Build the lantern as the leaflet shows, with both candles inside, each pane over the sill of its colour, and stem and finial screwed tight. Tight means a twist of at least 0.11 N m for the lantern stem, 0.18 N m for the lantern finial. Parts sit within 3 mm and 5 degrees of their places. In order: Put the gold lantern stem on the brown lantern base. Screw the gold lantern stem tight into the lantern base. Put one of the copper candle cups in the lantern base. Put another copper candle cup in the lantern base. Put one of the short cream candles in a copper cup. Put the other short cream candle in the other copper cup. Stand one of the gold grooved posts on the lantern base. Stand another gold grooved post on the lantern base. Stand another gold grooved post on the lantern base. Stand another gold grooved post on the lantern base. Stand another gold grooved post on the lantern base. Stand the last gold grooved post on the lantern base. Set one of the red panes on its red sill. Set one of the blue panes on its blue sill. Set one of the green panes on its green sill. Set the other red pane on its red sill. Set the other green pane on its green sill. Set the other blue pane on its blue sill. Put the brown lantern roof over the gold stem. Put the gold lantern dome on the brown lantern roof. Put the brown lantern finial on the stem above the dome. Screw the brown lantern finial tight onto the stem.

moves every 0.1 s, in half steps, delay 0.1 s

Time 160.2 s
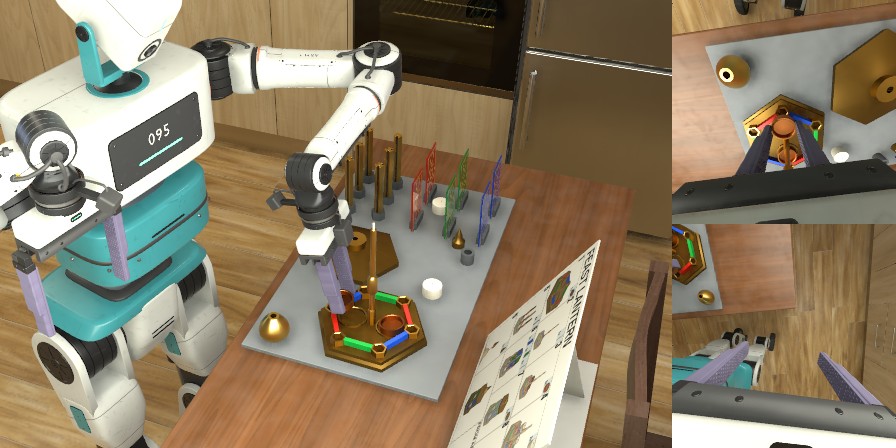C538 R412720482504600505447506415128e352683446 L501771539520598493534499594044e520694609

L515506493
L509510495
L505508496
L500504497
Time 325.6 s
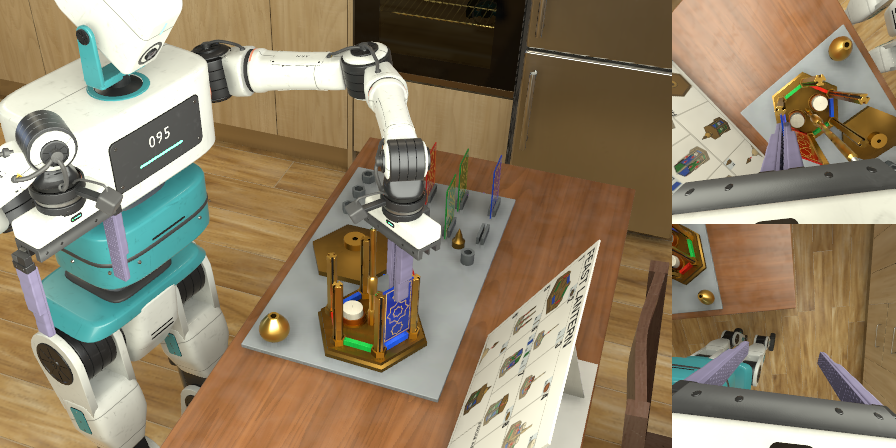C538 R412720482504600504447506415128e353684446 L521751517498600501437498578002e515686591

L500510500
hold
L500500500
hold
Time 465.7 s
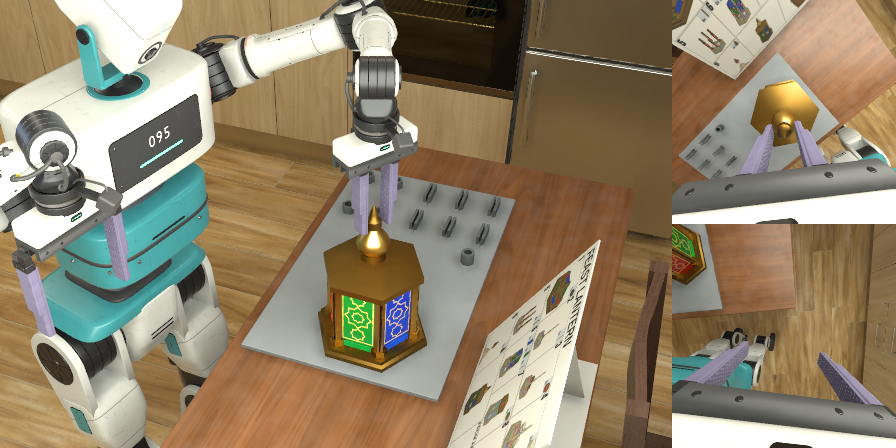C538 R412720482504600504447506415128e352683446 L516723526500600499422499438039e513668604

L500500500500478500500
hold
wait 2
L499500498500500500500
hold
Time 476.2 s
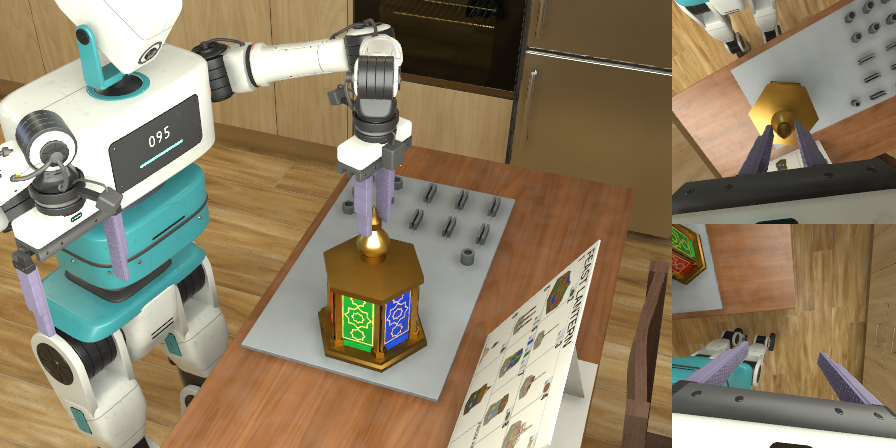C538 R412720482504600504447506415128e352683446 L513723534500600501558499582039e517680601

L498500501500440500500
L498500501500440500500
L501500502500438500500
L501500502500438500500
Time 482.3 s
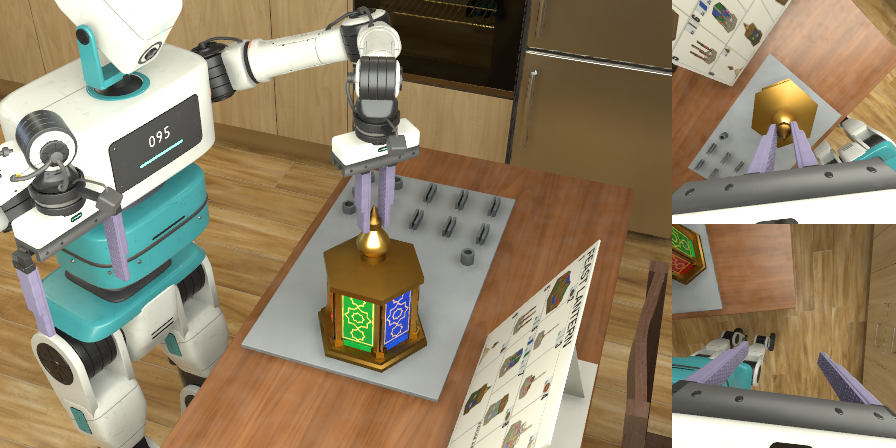C538 R412720482504600504447506415128e352683446 L515724525499600499411499454025e515675603

L500500500500550500500
L500500500500572500500
L500500500500578500500
L500500500500578500500
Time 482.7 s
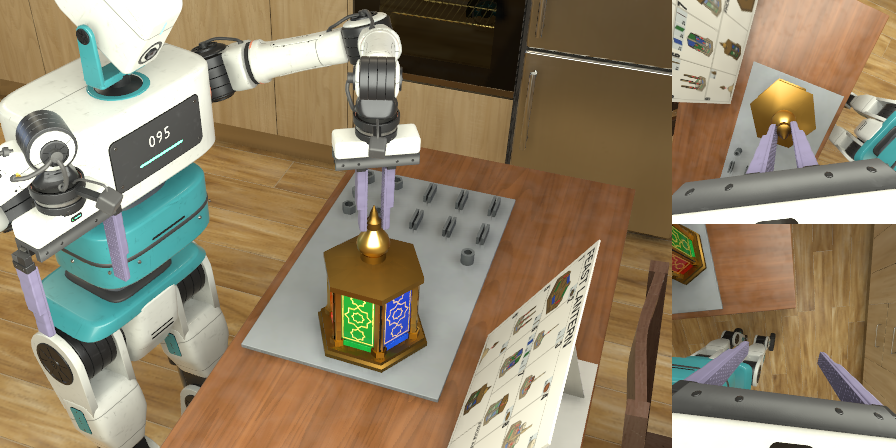C538 R412720482504600504447506415128e352683446 L513724526499600500400499492025e516676602

L500500500500578500500
L500500500500578500500
L500500500500578500500
L500500500500578500500
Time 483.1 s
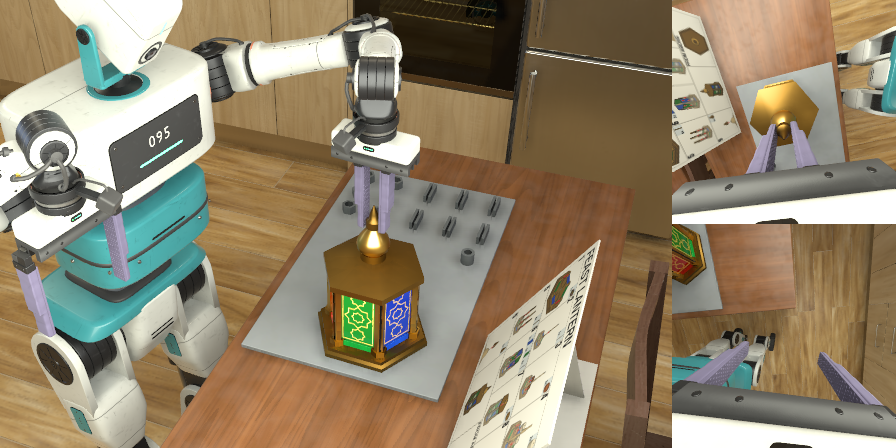C538 R412720482504600504447506415128e352683446 L511724528499600500413499550025e516678602

L500500500500578500500
L500500500500578500500
L500500500500578500500
L500500500500578500500
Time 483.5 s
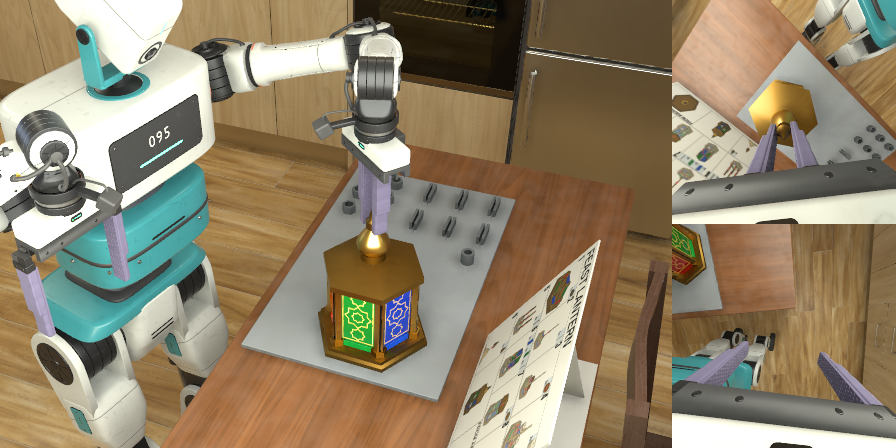C538 R412720482504600504447506415128e352683446 L511724530499600501450499586025e517680601

L500500500500578500500
L500500500500578500500
L500500500500578500500
L500500500500578500500
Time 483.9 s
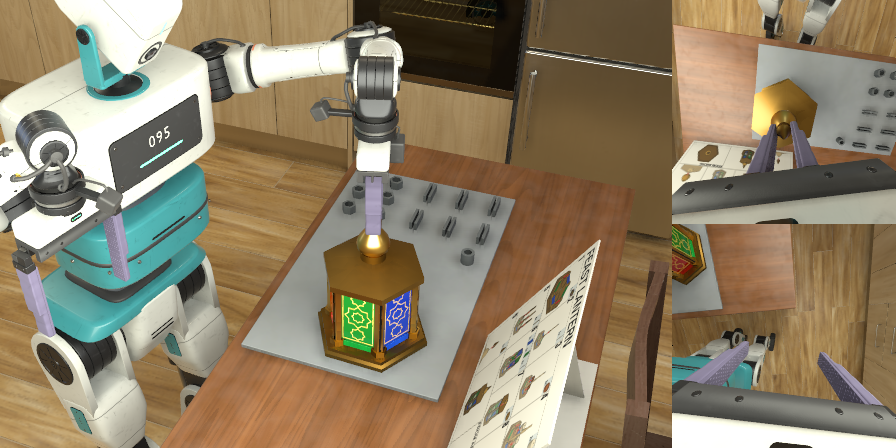C538 R412720482504600505447506415128e352683446 L512724533500600501515499599025e517681601

L500500500500578500500
L500500500500578500500
L500500500500578500500
L500500500500578500500
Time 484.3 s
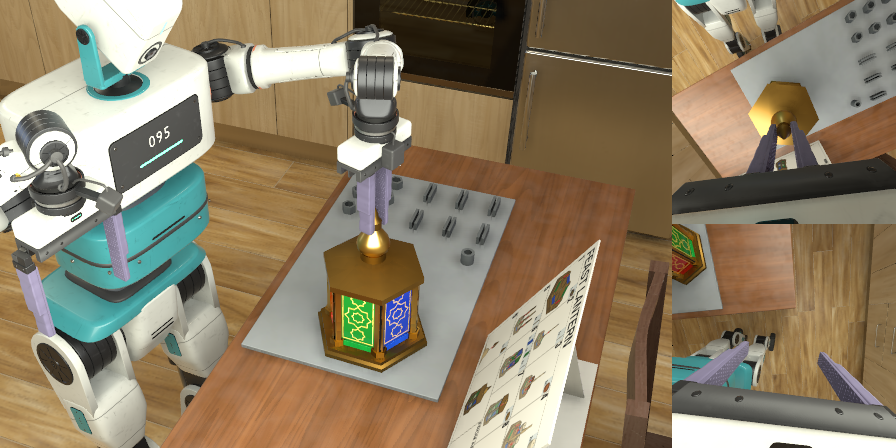C538 R412720482504600505447506415128e352683446 L514724535501600501568499574025e517683601

L500500500500560500500
L500500500500528500500
hold
hold
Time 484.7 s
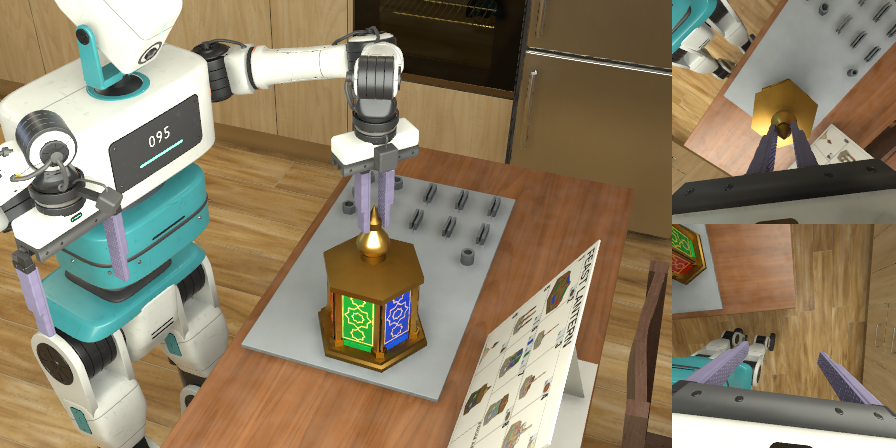C538 R412720482504600504447506415128e352683446 L516724535501600501589499546025e517684600

L500500500500500500514
hold
hold
hold
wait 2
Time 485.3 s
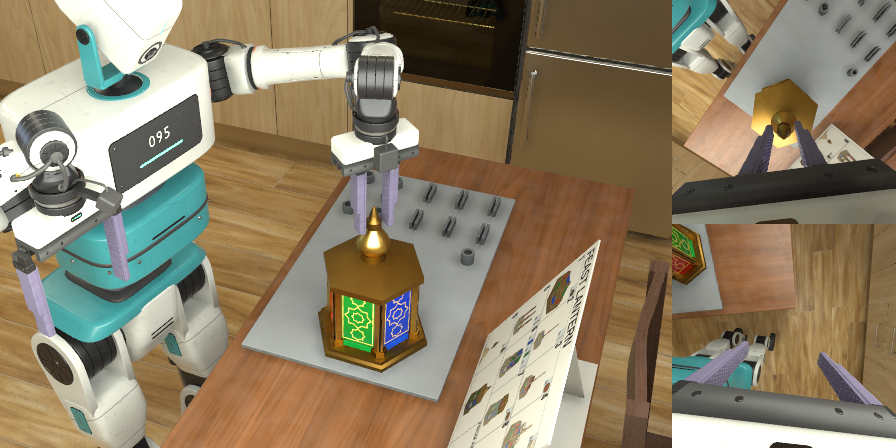C538 R412720482504600504447506415128e352683446 L516724535501600501589499546039e517684600

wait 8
L500500500500486500500
L500500500500462500500
L500500500500444500500
L500500500500440500500
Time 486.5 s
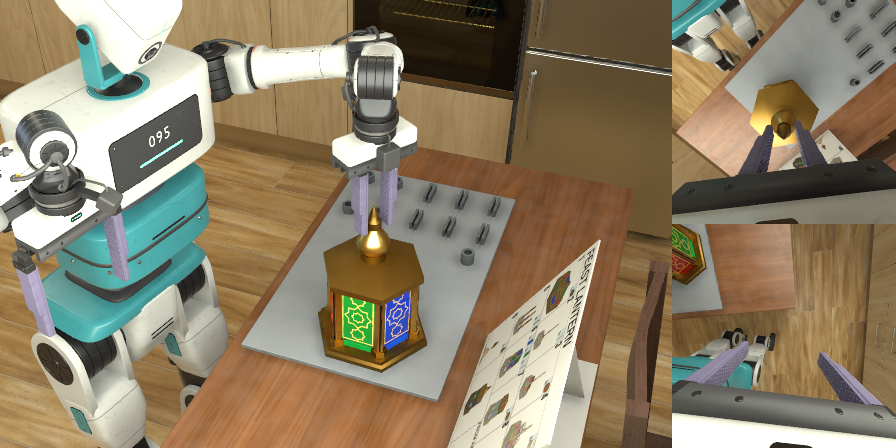C538 R412720482504600504447506415128e352683446 L515724535501600501578499562039e517684600

L500500500500440500500
L500500500500440500500
L500500500500440500500
L500500500500440500500
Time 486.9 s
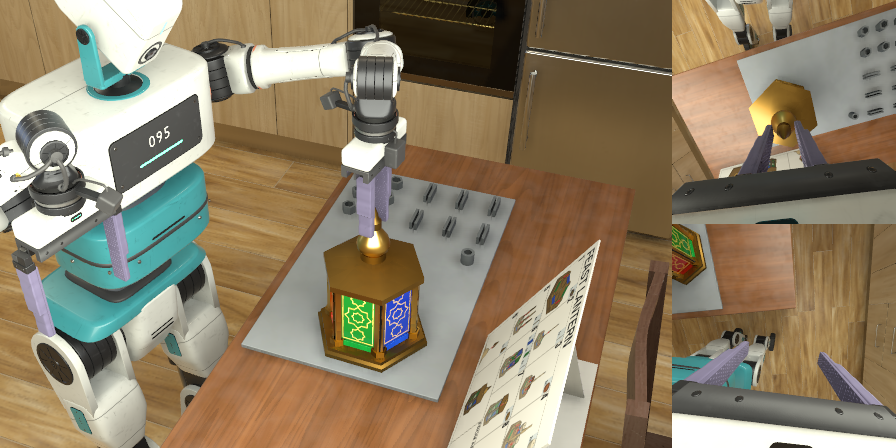C538 R412720482504600504447506415128e352683446 L513724534500600501542499591039e517683601

L500500500500440500500
L500500500500440500500
L500500500500438500500
L500500500500438500500
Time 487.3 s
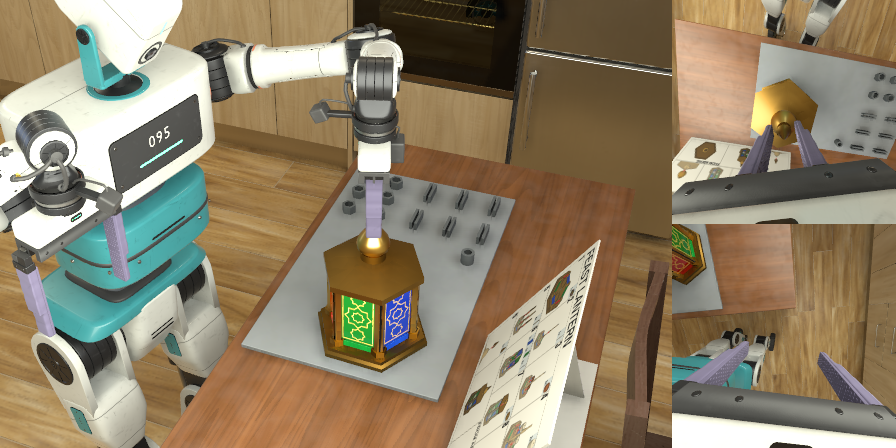C538 R412720482504600504447506415128e352683446 L511724532500600501497499600039e517682601

L500500500500440500500
L501500502500440500500
L501500502500440500500
L500500500500440500500
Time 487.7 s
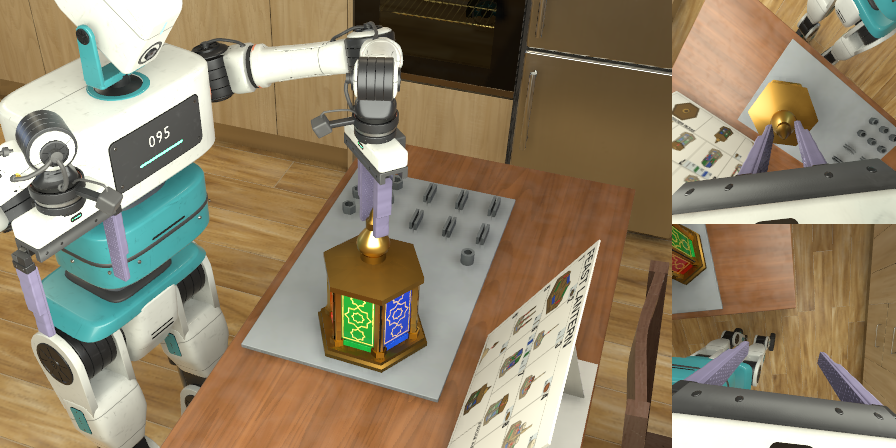C538 R412720482504600504447506415128e352683446 L511724530499600501452498588039e517681601

L499500498500440500500
L499500498500440500500
L500500500500440500500
L500500500500440500500
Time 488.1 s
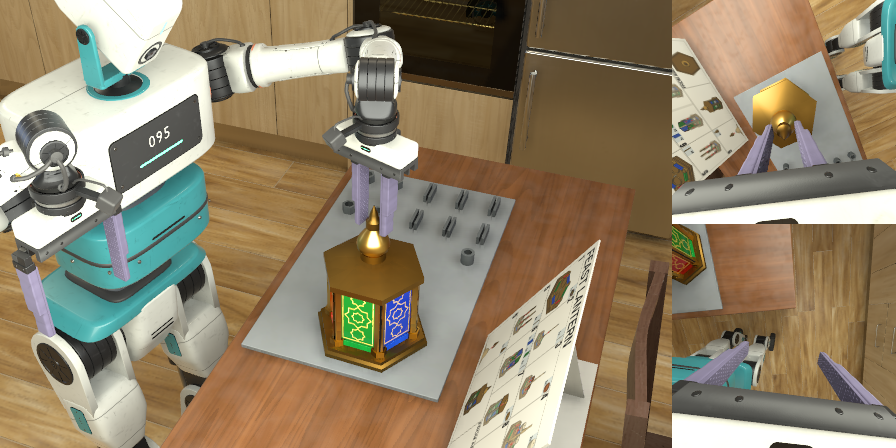C538 R412720482504600504447506415128e352683446 L511724528499600501421498562039e517681601

L500500500500440500500
L500500500500440500500
L498500501500440500500
L498500501500440500500
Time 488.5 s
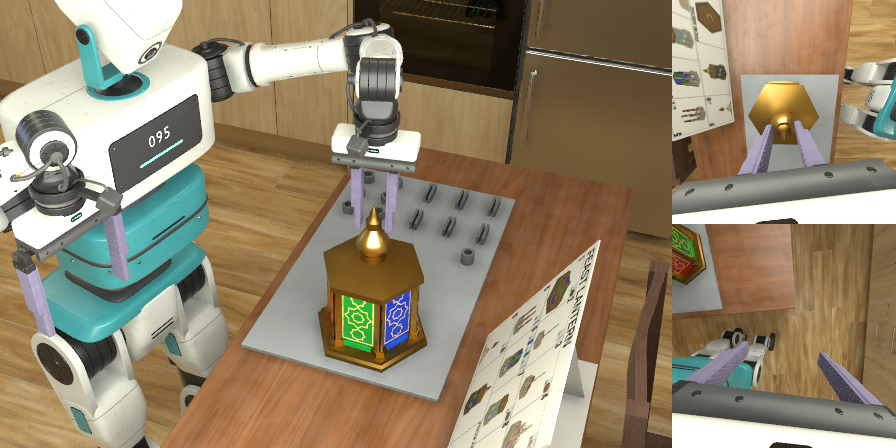C538 R412720482504600504447506415128e352683446 L513724526498600501401498515039e516680601

L500500500500440500500
L500500500500438500500
L500500500500438500500
L500500500500454500500
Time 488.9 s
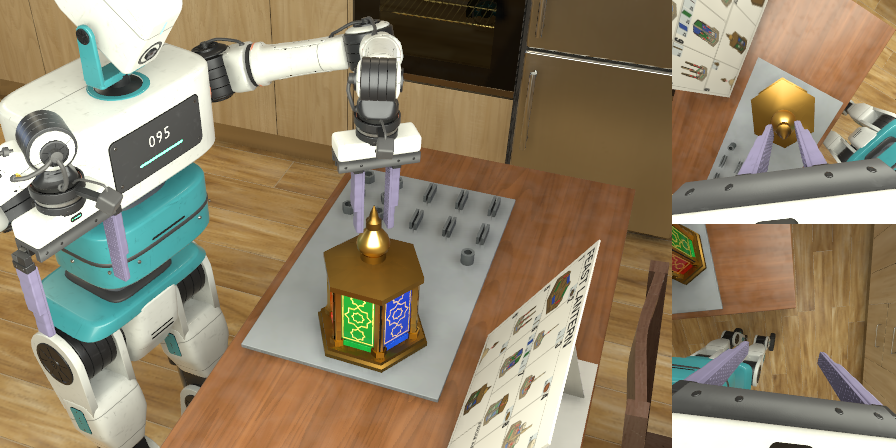C538 R412720482504600504447506415128e352683446 L514724526498600500405498468039e516679601

L500498500500480500500
hold
L500500500
hold
hold
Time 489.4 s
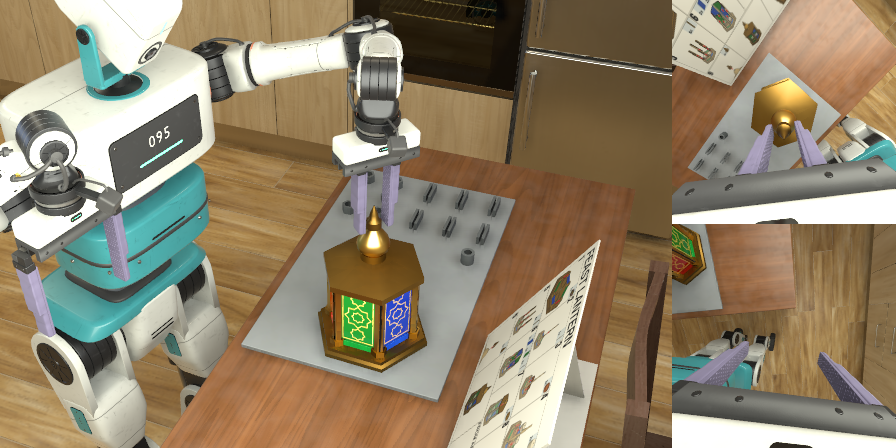C538 R412720482504600504447506415128e352683446 L515724526498600500411498455039e516679601

hold
hold
L500500500500500500497
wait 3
L500500500500500500497
hold
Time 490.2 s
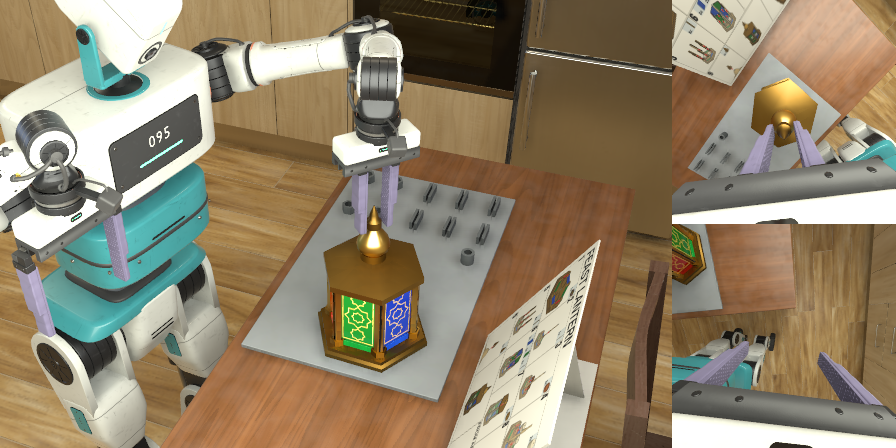C538 R412720482504600504447506415128e352683446 L515724526498600500411498455036e516679601

L500500500500500500497
hold
L500500500500500500497
hold
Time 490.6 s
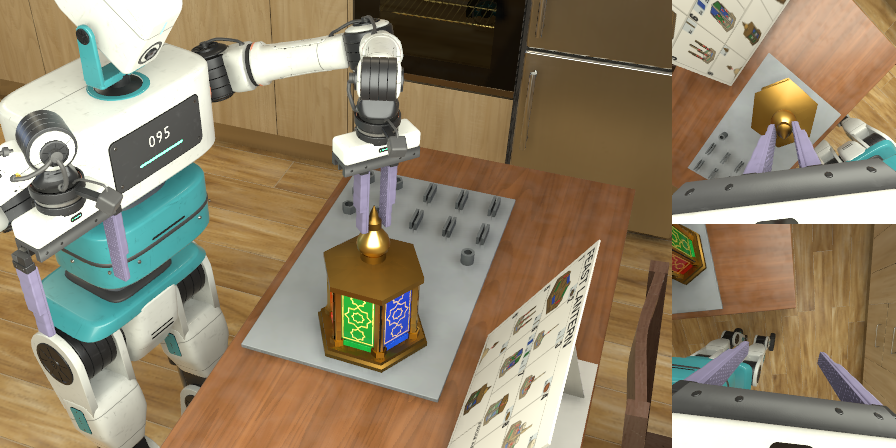C538 R412720482504600504447506415128e352683446 L515724526498600500411498455030e516679601

L500500500500500500497
hold
L500500500500500500497
hold
L500500500500500500497
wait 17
L500500500500516500500
L502500499500548500500
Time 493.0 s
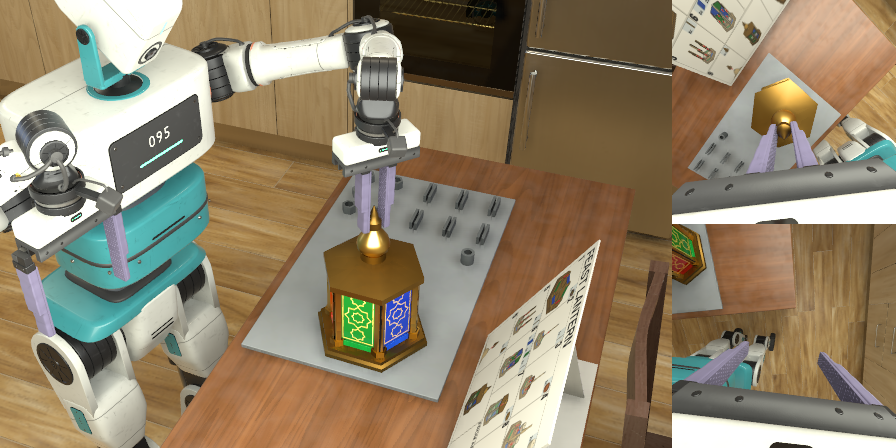C538 R412720482504600504447506415128e352683446 L515724526498600500410498456025e516679601

L502500499500572500500
L500500500499578498500
L500500500499578498500
L502500499500578500500
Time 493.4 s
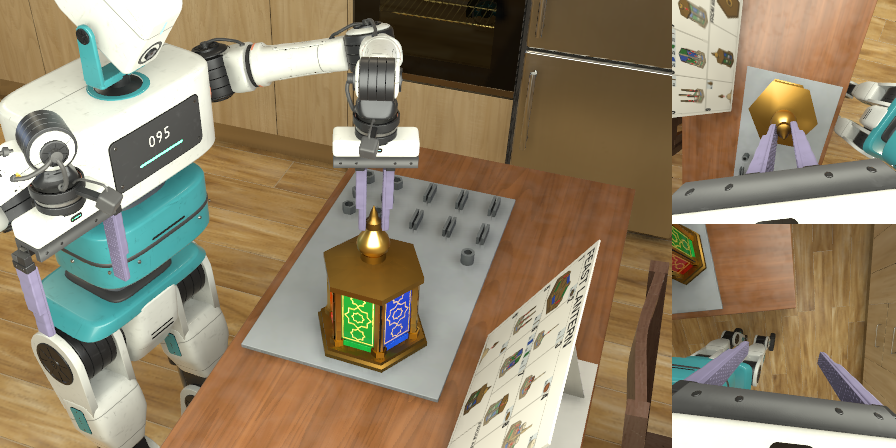C538 R412720482504600504447506415128e352683446 L513724526499600500400499507025e516680601

L502500499500578500500
L500500500500578500500
L500500500500578500500
L500500500500578500500
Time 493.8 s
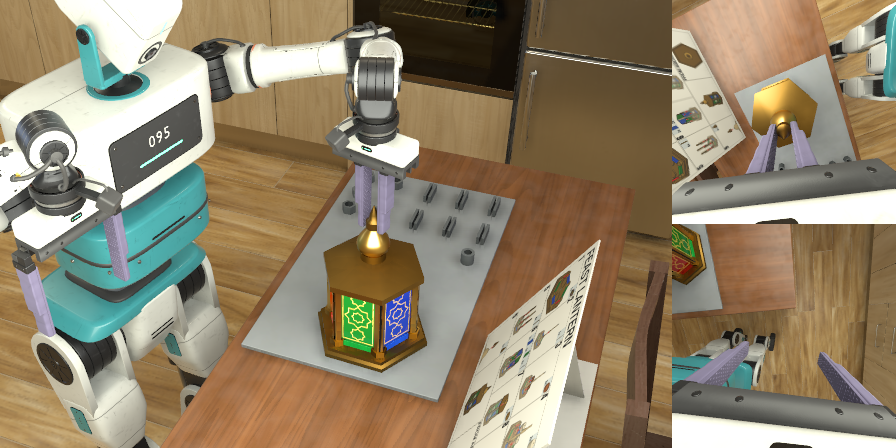C538 R412720482504600504447506415128e352683446 L511724528499600501417499556025e517681601

L500500500500578500500
L500500500500578500500
L500500500500578500500
L500500500500578500500
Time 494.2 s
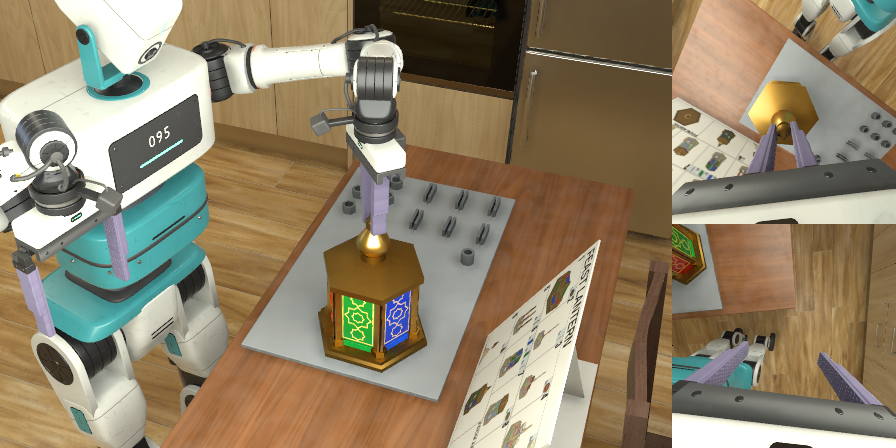C538 R412720482504600505447506415128e352683446 L511724531500600501463499593025e517683600

L502500499500578500500
L500500500500578500500
L500500500500578500500
L500500500500578500500
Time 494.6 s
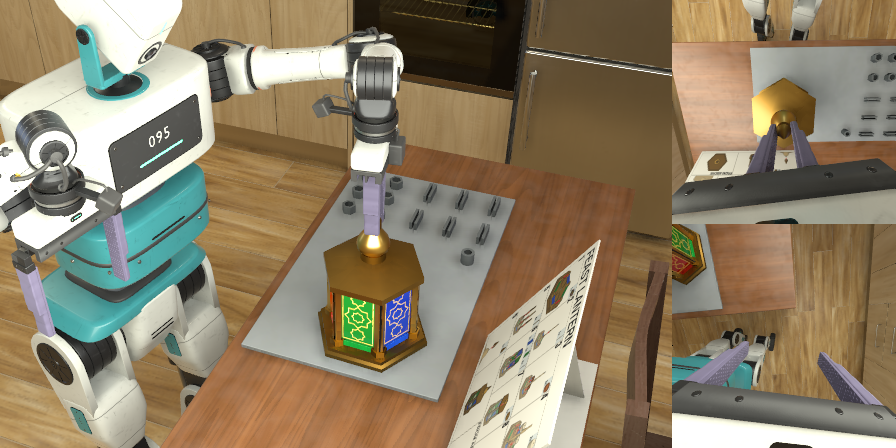C538 R412720482504600505447506415128e352683446 L512724534500600501529499596025e517684600

L500500500500578500500
L500500500500578500500
L500500500500578500500
L500500500500560500500
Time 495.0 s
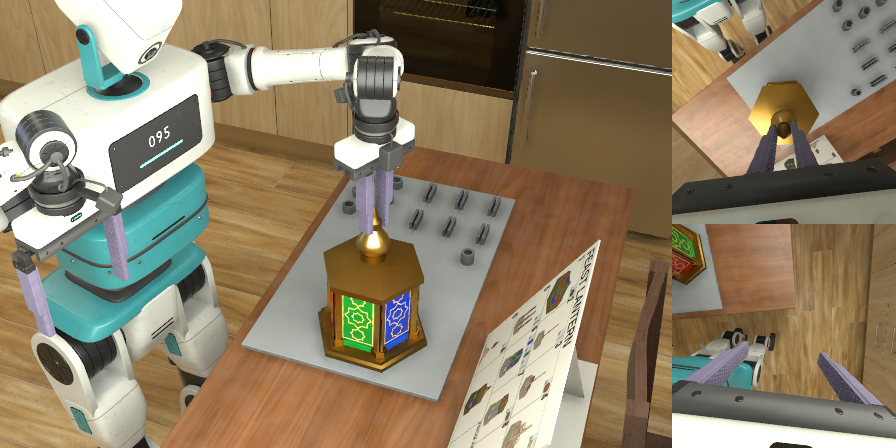C538 R412720482504600505447506415128e352683446 L515724535501600501578499563025e517685600

L500500500500530500500
hold
hold
L500500500500500500514
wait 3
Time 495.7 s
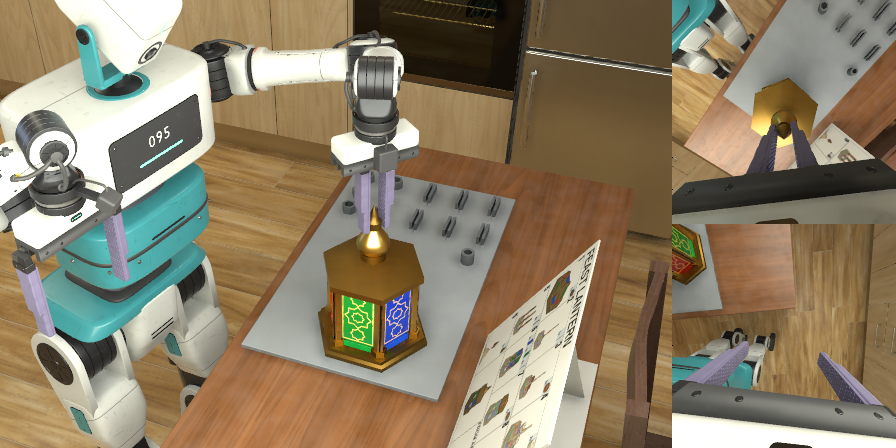C538 R412720482504600504447506415128e352683446 L516724535501600500589499545025e517686600

hold
hold
hold
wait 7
L500500500500486500500
